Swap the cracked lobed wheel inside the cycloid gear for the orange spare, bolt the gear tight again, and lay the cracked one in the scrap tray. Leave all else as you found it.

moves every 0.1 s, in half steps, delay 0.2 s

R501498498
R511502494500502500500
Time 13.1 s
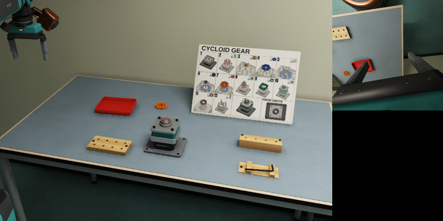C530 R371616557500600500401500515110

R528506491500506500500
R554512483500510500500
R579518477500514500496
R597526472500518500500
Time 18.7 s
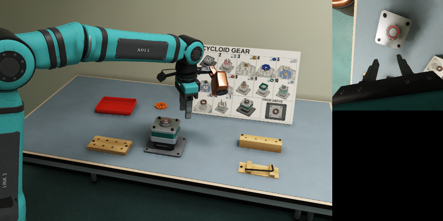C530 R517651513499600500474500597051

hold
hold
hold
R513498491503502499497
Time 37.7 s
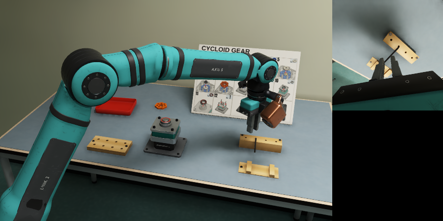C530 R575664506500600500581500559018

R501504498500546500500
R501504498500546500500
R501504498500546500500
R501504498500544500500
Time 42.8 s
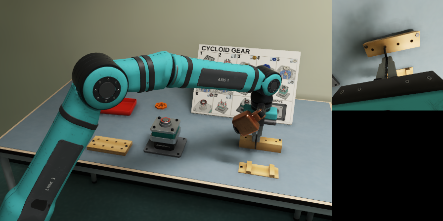C530 R579674507500600500597500475004

R466434502
R454430505
R431438506
R409448506
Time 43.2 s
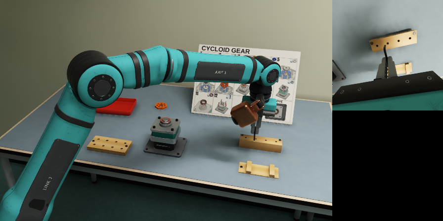C530 R577666507500600500597500475004

R388460508
R377466509
R373472507
R371472507
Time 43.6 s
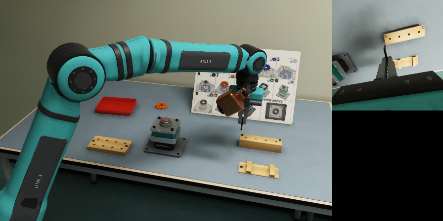C530 R563657508500600500597500475004

R370472504
R370474504
R376478507
R384484508
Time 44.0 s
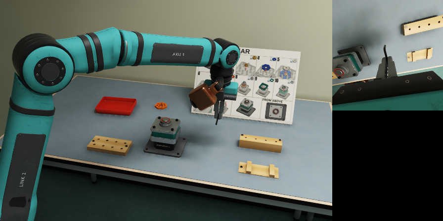C530 R542652510500600500597500475004

R401494509
R416504510
R424510511
R426510512
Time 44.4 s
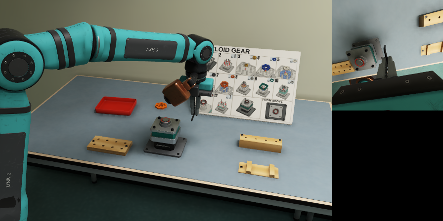C530 R522650511500600500597499475004

R436506510
R450502508
R471502502
R485498500
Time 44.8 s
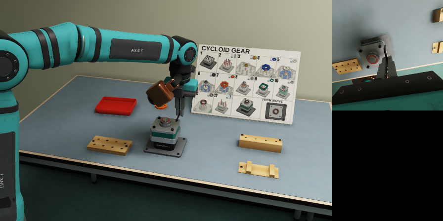C530 R510652513500600500597500475004

hold
hold
hold
R498502499
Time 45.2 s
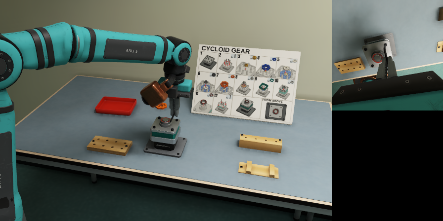C530 R506652514500600500597500475004

R499508497
R499512497
R497510497
R497506497
hold
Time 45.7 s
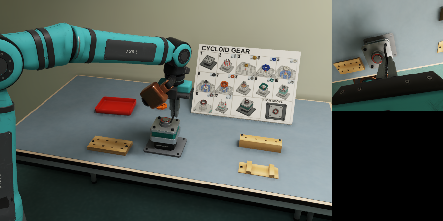C530 R507654514500600500597500475004

R498498499
hold
hold
R499498497
R499502497
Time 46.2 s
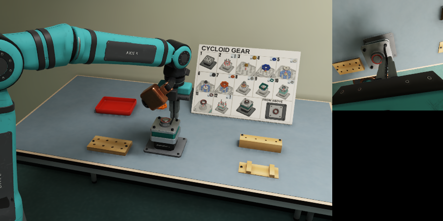C530 R506655514500600500597500475004

hold
R499502497
hold
hold
R498498499
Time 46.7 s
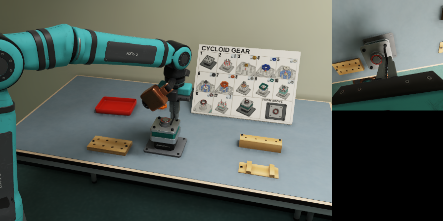C530 R507656513500600500597500475004

hold
hold
R498500499
R497500497
hold
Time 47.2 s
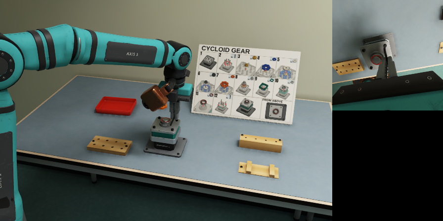C530 R507656513500600500597500475004

R497500497
hold
hold
hold
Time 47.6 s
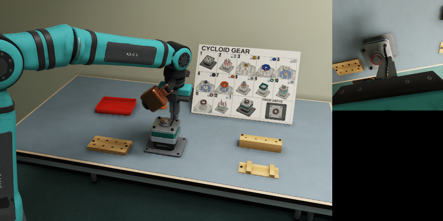C530 R507656513500600500597500475004

R499500497498494499500
R501500498498488499500
R502500496498484499500
R503498497499482502500
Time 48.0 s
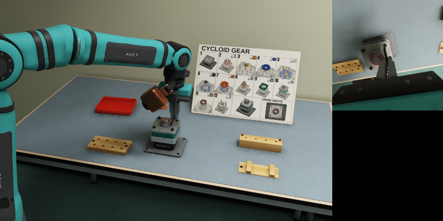C530 R507656513500600500597500476004

R503498497499482502500
R503498497500482500500
R503498497498482499500
R503498497498482499500
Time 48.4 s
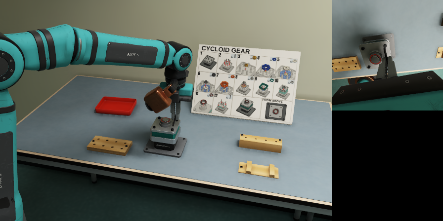C530 R507656513500600500599500485004

hold
hold
R499500497501498498500
hold
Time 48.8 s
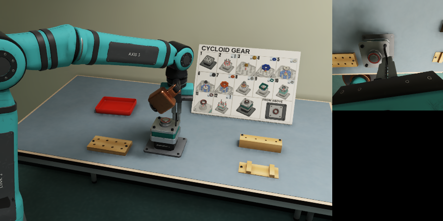C530 R508656513500600500600500495004

hold
hold
R501498498500494500500
R502498496500488500500
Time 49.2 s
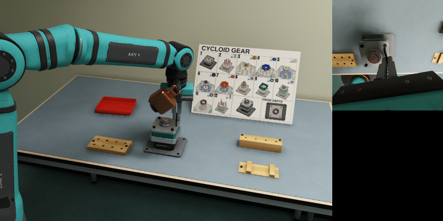C530 R508656513500600500600500496004

R503498497500484500500
R503498497498482499500
R503498497498482499500
R503498499498482499500
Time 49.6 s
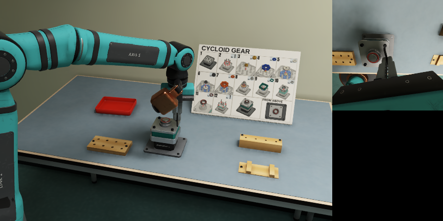C530 R509656513500600501600500501004

R503498497500482500500
R503498497500482500500
R503498497500482500500
R503498499498484499500
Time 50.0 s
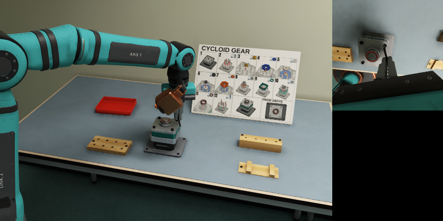C530 R510656513500600500599500512004

R501498498498488499500
hold
hold
hold
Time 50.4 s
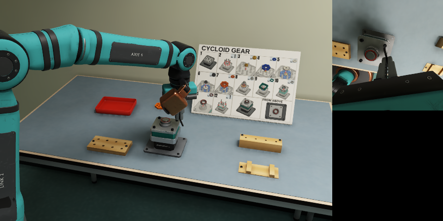C530 R510656513500600500598500521004

R501498498500492500500
R503498499500484500500
R504498500498478499500
R504498500498478499500
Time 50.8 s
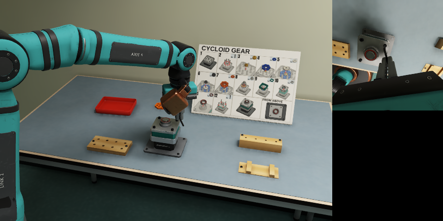C530 R511656513500600500597500523004

R504498500498478499500
R504498500500478500500
R504498500500476500500
R504498502500476500500
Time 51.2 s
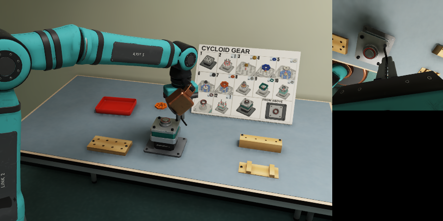C530 R512656514500600500594500535004

R504496502499476497500
R504496502499478497500
R502498501501484498500
R500498500500492500500
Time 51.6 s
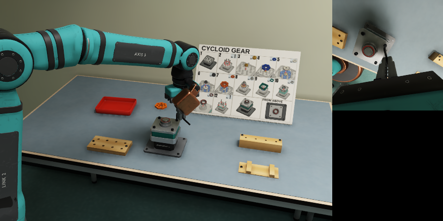C530 R513656514499600500588500548004

hold
hold
hold
R497500497
